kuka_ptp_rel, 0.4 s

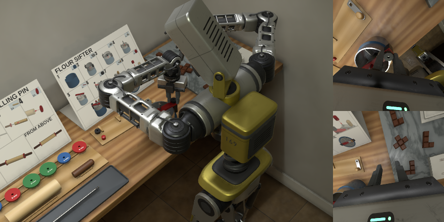R joints 85 60 -80 116 -107 86 59, 465 -251 190, 34 -3 -94, -7 -100 0, 36. L joints 93 7 -95 102 -88 85 34, 341 -49 146, 0 0 -100, -88 -48 0, 25. Torso joints 475. Base. Camera -673 900 1475, 53 -47 -71, -71 -71 -6

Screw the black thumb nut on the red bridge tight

R: PTP_REL {A1 -0.18, A2 0.01, A3 -0.11, A4 0.02, A5 -0.20, A6 -0.19, A7 0.06}
L: PTP_REL {A1 -0.30, A2 0.13, A3 -0.05, A4 -0.15, A5 0.00, A6 -0.17, A7 -47.16}
L: GRIP(14.2)
SET_torso({t1 1.6})
